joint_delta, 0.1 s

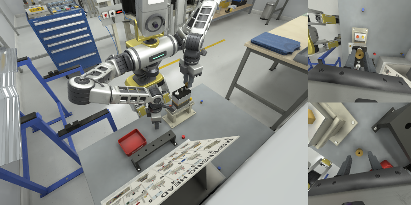R joints 116 48 -126 130 -86 67 16, 329 -178 53, 0 0 -100, 86 -51 0, 49. L joints 151 9 -126 106 -31 66 143, 337 17 238, 0 0 -100, 99 -15 0, 24. Torso joints 338. Base. Camera 722 -428 714, -58 36 -73, 57 82 -5

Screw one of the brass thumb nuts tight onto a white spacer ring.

R500500500500501500500500 L467523536500457522369476
